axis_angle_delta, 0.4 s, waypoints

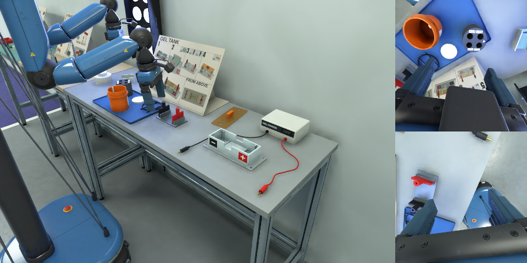R 386 -363 161, 10 -5 -99, -85 -52 -6, 94. L 495 48 217, 5 -3 -100, 67 74 1, 94. Base. Camera -160 -1179 619, 58 63 -52, 73 -69 -3

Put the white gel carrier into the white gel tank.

right position: -0.1 0.0 0.0; rotation: -0.06 -1.00 0.04 0.1
left position: -0.1 0.0 0.1; rotation: -0.03 -1.00 0.03 0.1
base: 4.0 -0.4 1.5
